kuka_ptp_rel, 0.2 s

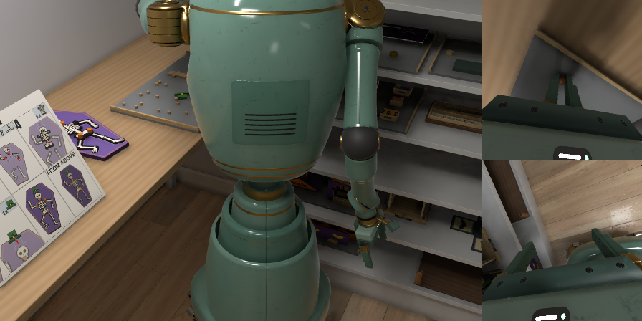R joints -41 -6 14 83 152 33 118, -29 -339 468, 0 -29 -96, -84 52 -16, 110. L joints 89 20 -94 50 114 -92 49, 641 205 803, 0 0 -100, -15 -99 0, 13. Torso joints 262. Base. Camera -1276 98 1648, 83 -2 -56, -3 -100 0

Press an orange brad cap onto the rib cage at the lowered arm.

L: PTP_REL {A1 0.31, A2 0.45, A3 0.01, A4 0.80, A5 0.18, A6 -0.33, A7 0.47}
L: GRIP(0.4)
